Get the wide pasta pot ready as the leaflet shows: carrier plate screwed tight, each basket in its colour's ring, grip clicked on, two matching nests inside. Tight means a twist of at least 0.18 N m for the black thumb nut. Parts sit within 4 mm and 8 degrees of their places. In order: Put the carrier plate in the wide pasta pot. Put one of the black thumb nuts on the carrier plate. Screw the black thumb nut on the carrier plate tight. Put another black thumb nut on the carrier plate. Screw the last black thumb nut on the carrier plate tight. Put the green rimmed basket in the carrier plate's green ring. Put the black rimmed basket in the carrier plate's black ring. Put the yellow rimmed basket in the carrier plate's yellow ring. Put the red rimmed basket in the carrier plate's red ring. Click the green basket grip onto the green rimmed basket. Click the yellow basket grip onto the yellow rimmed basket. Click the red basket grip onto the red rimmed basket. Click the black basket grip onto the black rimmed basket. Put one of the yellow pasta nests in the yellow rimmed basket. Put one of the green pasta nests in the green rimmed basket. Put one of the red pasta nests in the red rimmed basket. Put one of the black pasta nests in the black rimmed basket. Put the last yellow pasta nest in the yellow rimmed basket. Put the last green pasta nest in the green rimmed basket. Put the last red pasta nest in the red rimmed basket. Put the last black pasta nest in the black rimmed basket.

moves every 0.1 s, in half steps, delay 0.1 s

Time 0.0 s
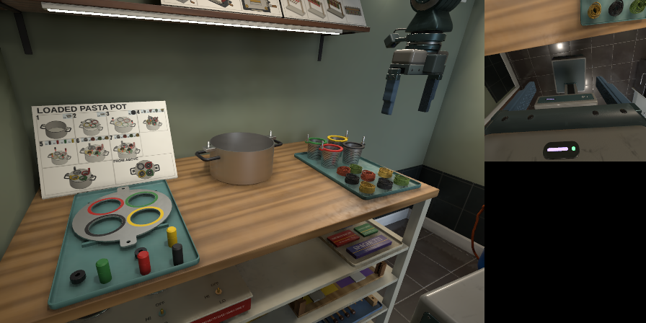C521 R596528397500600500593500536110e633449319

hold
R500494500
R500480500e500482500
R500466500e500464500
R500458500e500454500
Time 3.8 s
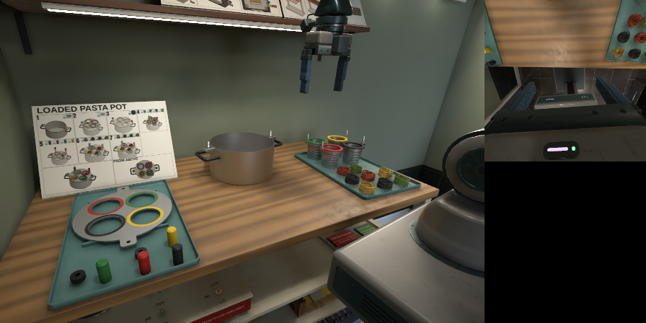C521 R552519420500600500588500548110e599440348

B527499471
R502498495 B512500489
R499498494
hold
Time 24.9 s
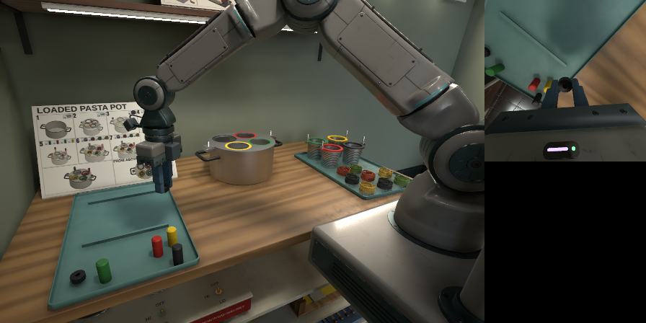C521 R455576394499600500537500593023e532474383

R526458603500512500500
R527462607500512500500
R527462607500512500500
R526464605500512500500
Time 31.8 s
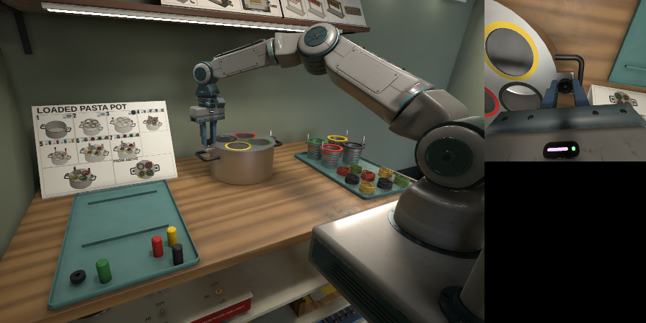C521 R472572462501600500423500437025e549494424

R500500500500508500500
R500500500500544500494
R500500500500584500500
R500500500500606500500
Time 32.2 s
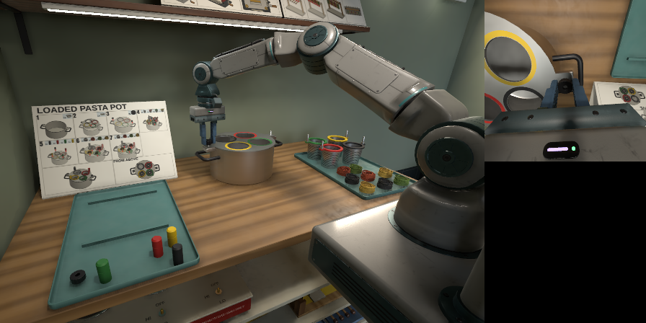C521 R472572462500600499407500462025e549493423

R500500500500610500500
R500500500500610500500
R503500501500612500500
R503500501500612500500e492492488
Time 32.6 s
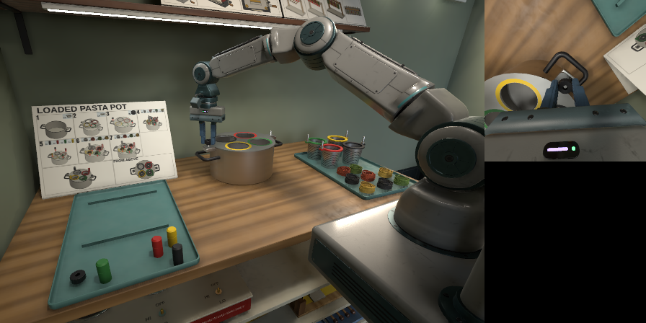C521 R472572462500600499408500540025e546491419

R503500501500610500500
R503500501500610500500
R503500501499610498500
R503500501499610498500
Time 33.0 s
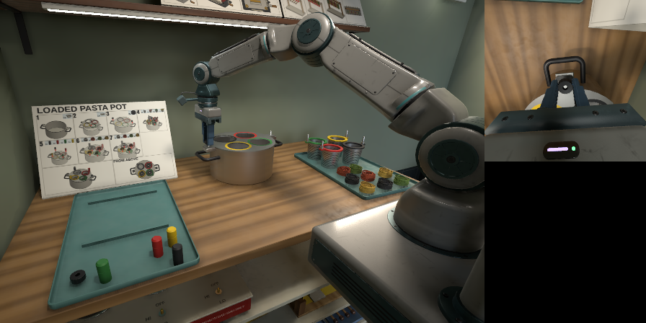C521 R472572462499600499464500593025e544489416

R503500501500610500500
R502500499500612500500
R504500498499612498500
R504500498499610498500
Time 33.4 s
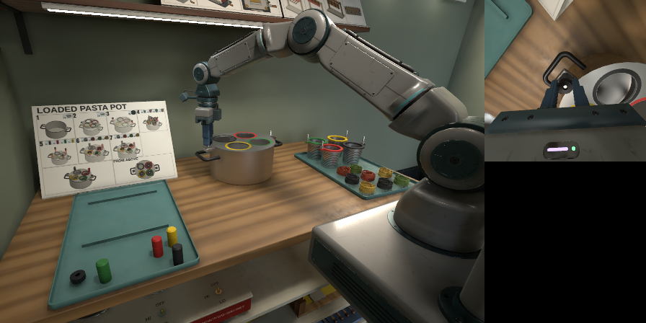C521 R472572462499600500542500591025e541488413

R504500498499610498500
R504500498500610500500
R503500496500610500500
R501500497500610500500
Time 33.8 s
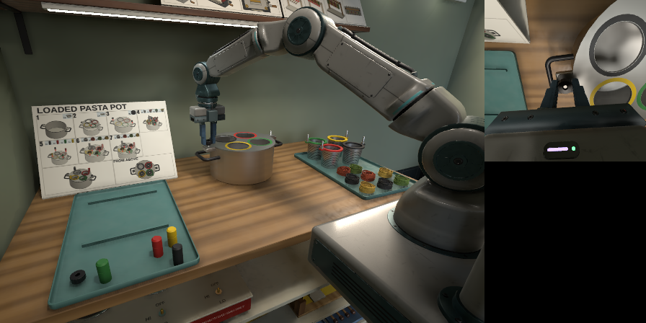C521 R472572463499600501594500534025e538487409

R501500497497610499500
R501500497498610501500
R501500497500610500500
R501500497500610500500
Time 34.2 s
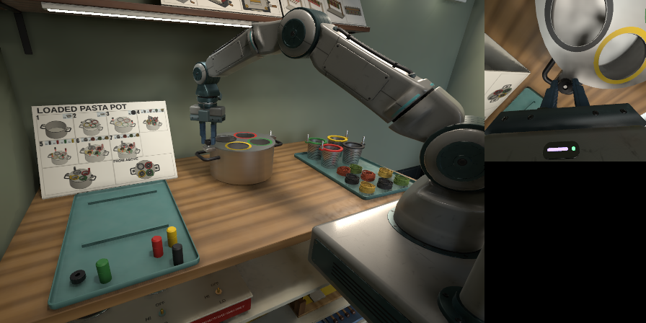C521 R472572462500600501590500457025e534487405

R501500497500610500500
R501500497500610500500
R501500497500610500500
R499500498500610500500
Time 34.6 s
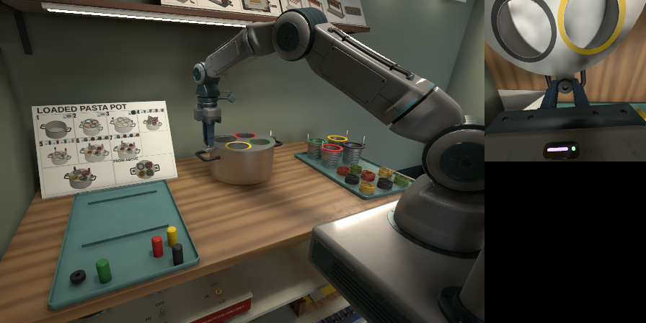C521 R472572462500600501533500406025e531488401

R499500498500604500500
R499500498500566500500
R499500498500526500500
hold
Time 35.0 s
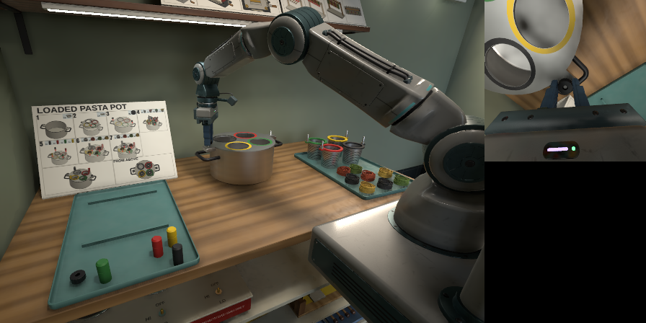C521 R472572462501600500484500401025e529489399

hold
R499500498500500500515
R499500498500500500513
hold
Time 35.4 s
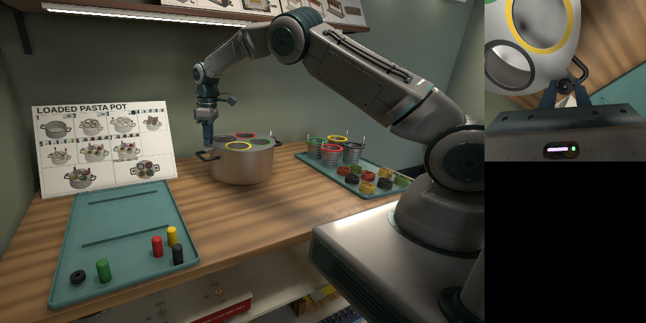C521 R472572462501600500484500401039e529489399

hold
R504500503500492500500
R504500503500454500500
R501500502500414500500
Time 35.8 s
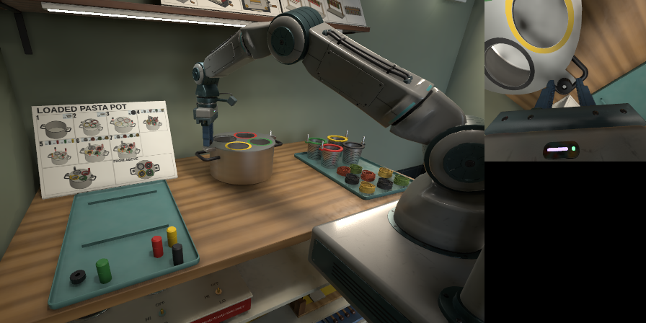C521 R472572462501600501497501400038e529488399

R500500500500392500500
R500500500500386500500
R500498500500386500500
R500498500500386500500
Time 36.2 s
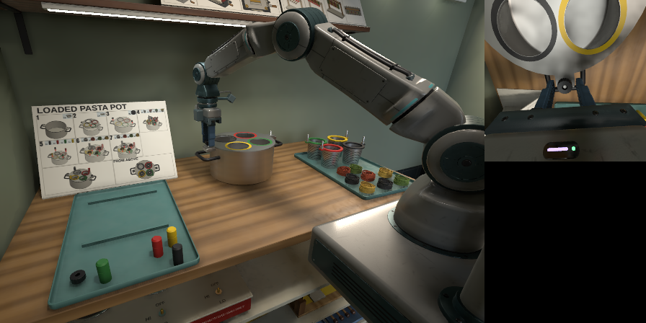C521 R472572462500600501569501428038e533487403

R500498500500386500500
R502500499500386500500
R503500501499386498500
R503500501499386498500
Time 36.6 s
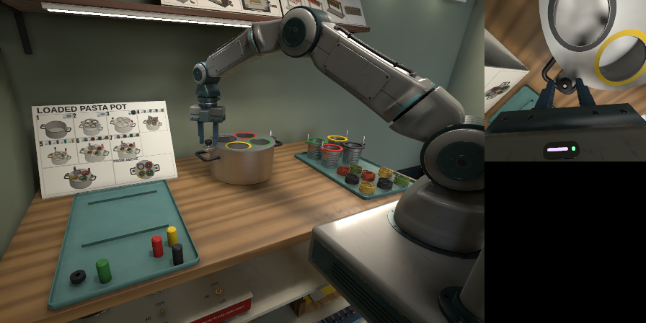C521 R473572462500600501600500501038e536487407

R497500499500386500500
R497500499500386500500
R499500498500388500500e521504525
R500500500500388500500
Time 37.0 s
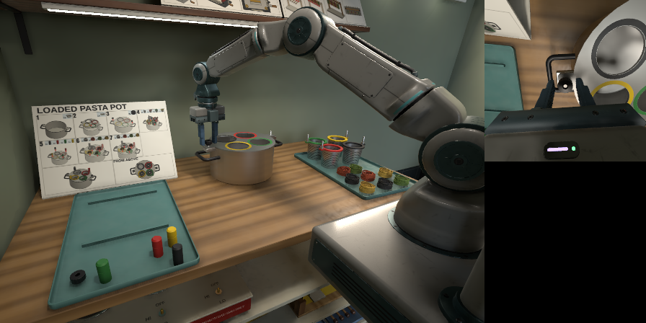C521 R472572462500600501568500574038e540487411

R501498502498386501500
R500498500500386500500
R500500500500386500500
R501502497500386500500
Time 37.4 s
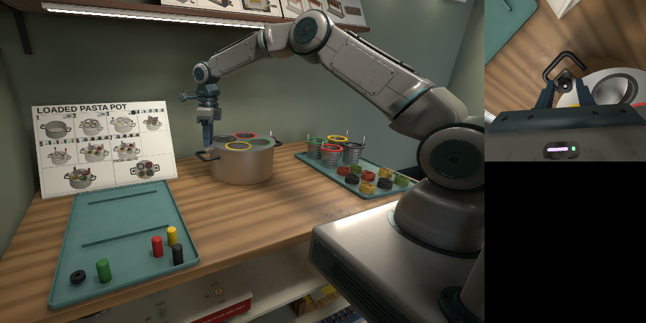C521 R472572462499600500492500600038e543489415

R502502499500386500500
R500500500500386500500
R500498500500388500500
R501500502500388500500
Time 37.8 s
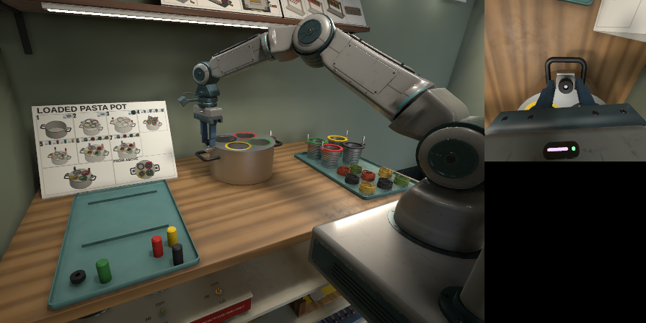C521 R472572462500600499422500563038e546491419

R500500500500386500500
R500500500500386500500
R500500500500386500500
R502500499500394500500
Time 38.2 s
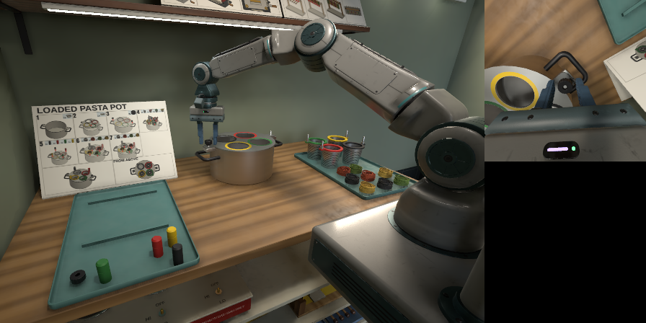C521 R472572462501600499401501486038e548493422

R501500502500432500500
R501500502
R500500500500496500500
hold
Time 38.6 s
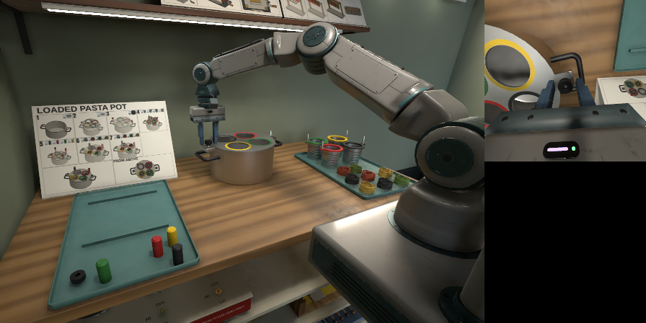C521 R472572462501600500410501457038e549494423

R500498500500500500494
hold
R500500500500500500494
hold
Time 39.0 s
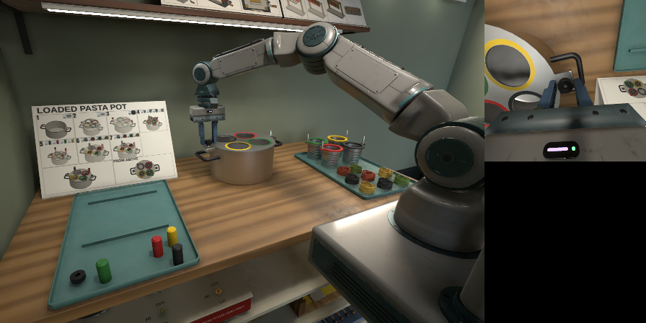C521 R472572462501600500410501457026e549494423

R502500499500500500494
hold
R502500499500508500494
R502500499500546500500
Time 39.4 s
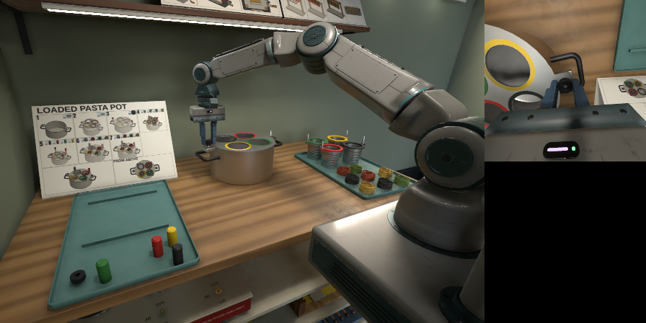C521 R472572462501600500409501459025e549494423

R502500499500588500500
R502500499500610500500
R502500499500614500500
R502500499500616500500
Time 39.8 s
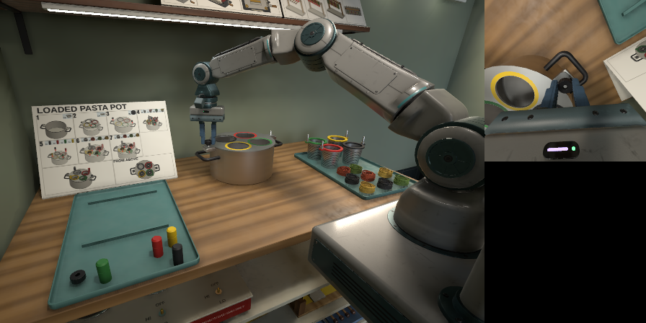C521 R472572462500600499404500527025e547491420

R502500499500616500500
R502502499500616500500
R502502499500614500500
R502502499500614500500e489494487
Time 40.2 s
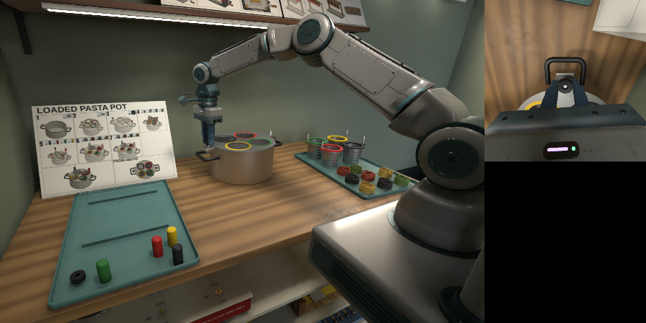C521 R472572462499600499454500589025e544489417

R502502499499616498500
R502500499499616498500
R502500499500616500500
R502500499500614500500
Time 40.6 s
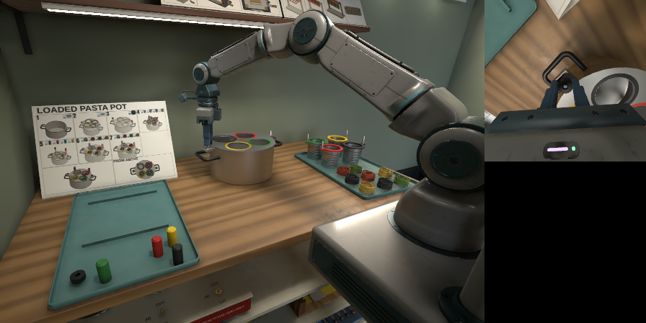C521 R472572462499600500534500594025e542488413

R501500497499614498500
R501500497499614498500
R502500499500614500500
R502500499500614500500
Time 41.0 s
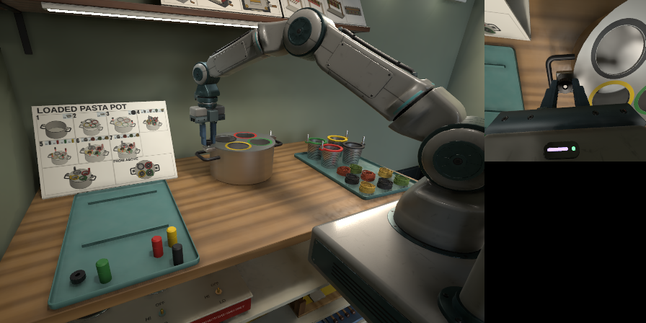C521 R472572462499600501592500540025e538487409

R502500499500614500500
R501500497500614500500
R501500497500614500500
R501502497500614500500
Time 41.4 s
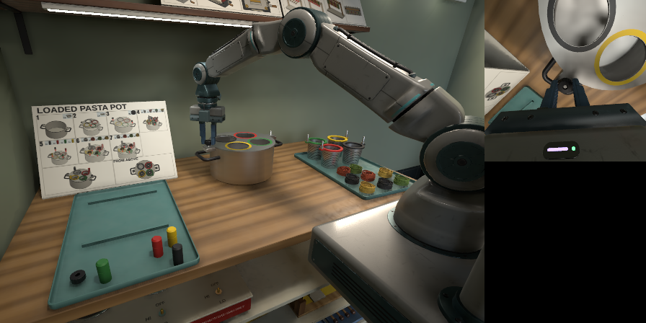C521 R472572462500600501592500460025e535487405

R501502497500614500500
R501502497500614500500
R501502497500614500500
R501502497500614500500
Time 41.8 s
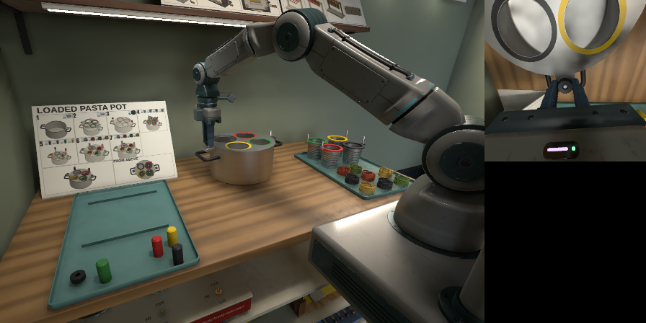C521 R472572462501600501533500406025e531488401

R501502497500606500500
R501502497500568500500
R502502499500528500500
hold
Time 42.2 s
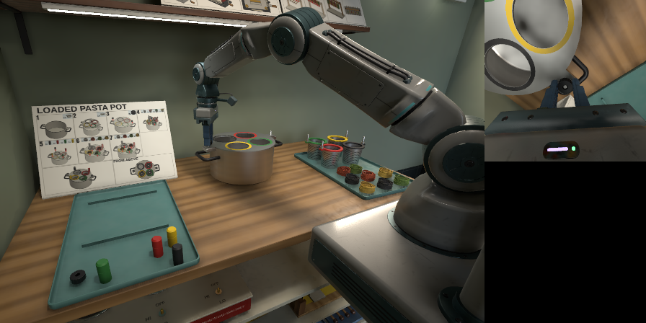C521 R472572462501600500483500402025e529489399

hold
R501502497500498500515
R502502499500498500513
hold
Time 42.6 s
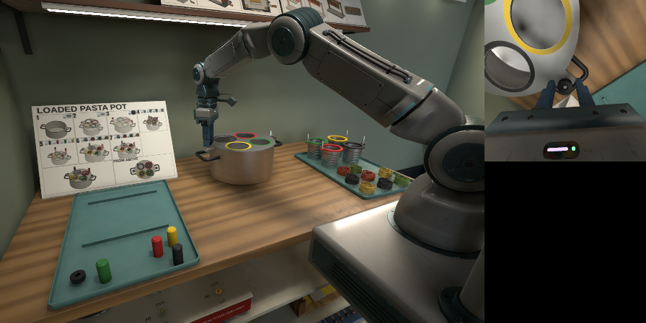C521 R472572462501600500483500402038e529489399

hold
R500498500500492500500
R500498500500454500500
R500500500500414500500
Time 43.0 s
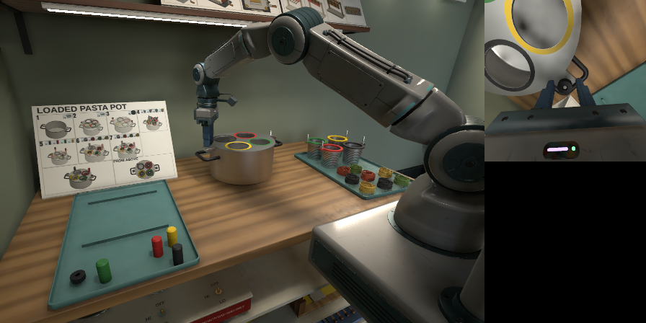C521 R472572462501600500495500400038e530488400

R501500502500392500500
R500500500500386500500
R500500500500386500500
R500500500500386500500
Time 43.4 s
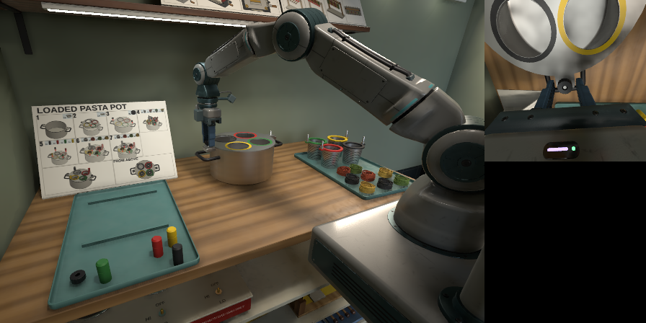C521 R472572462500600501568500427038e533487403

R501498502500386500500
R500498500500386500500
R500500500500386500500
R499500498500386500500
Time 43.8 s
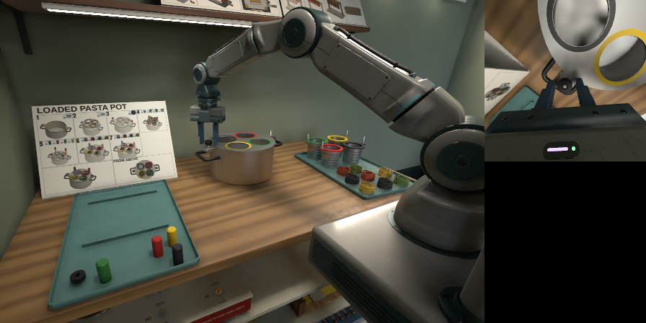C521 R472572462500600501600500500038e536487407

R499500498500386500500
R500500500500386500500
R502500499499386498500
R502500499499386498500
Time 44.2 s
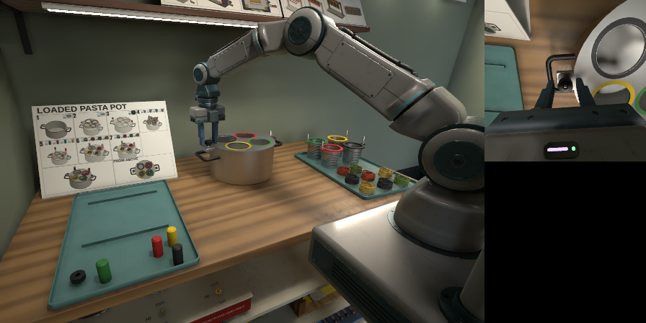C521 R472572462499600500568500573038e539487411

R500500500500386500500
R500500500500386500500
R500500500500386500500e518508524
R500500500500386500500
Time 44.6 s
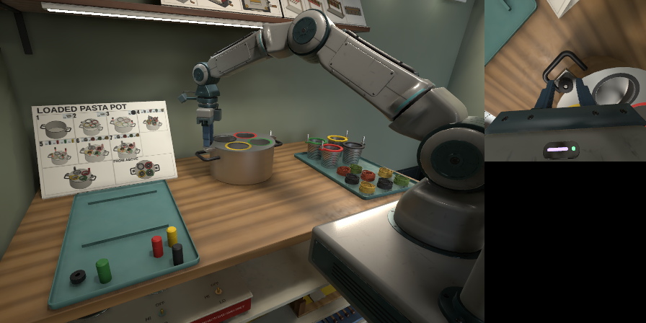C521 R472572462500600500493500600038e543489415

R501500502500386500500
R500500500500386500500
R500500500500386500500
R502500499500386500500
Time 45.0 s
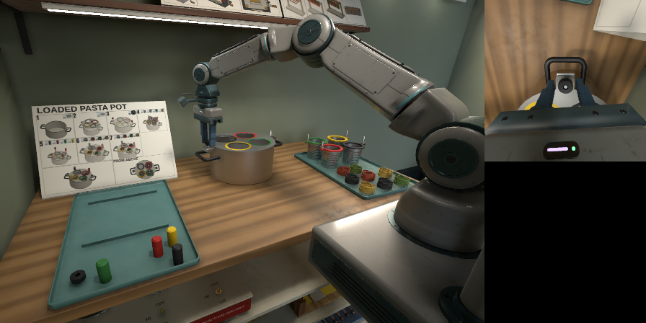C521 R472572462500600500422500563038e546491419

R502500499500386500500
R500498500500386500500
R500500500500386500500
R501500502500394500500
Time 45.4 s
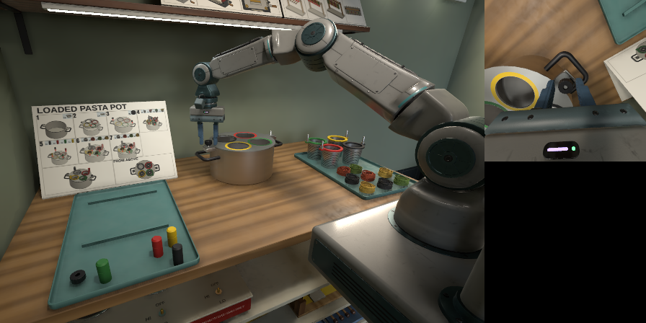C521 R472572462500600500401500486038e548493422

R501500502500432500500
R500500500500474500500
hold
R500500500
